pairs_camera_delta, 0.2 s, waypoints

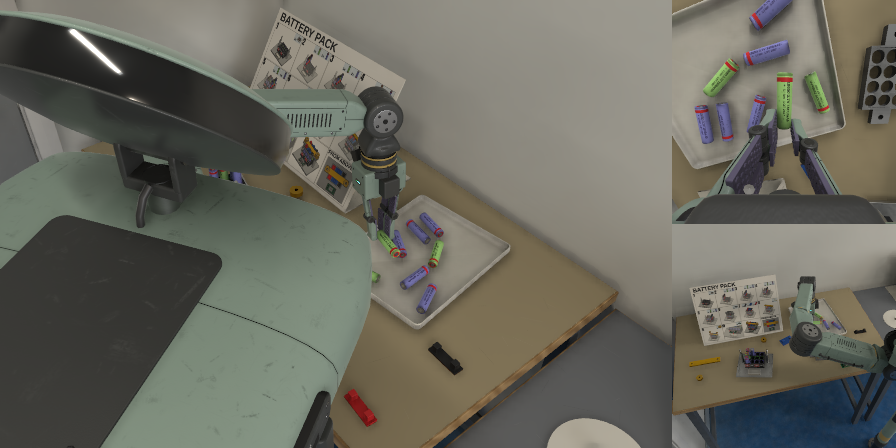R 82 8 1276, 4 80 60, -89 31 -34, 17. Base. Camera 925, 0 -75 -67

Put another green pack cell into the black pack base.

position x=-14 y=-24 z=-11 rotation rx=+1.0 ry=+6.0 rz=+0.0 grip=-17
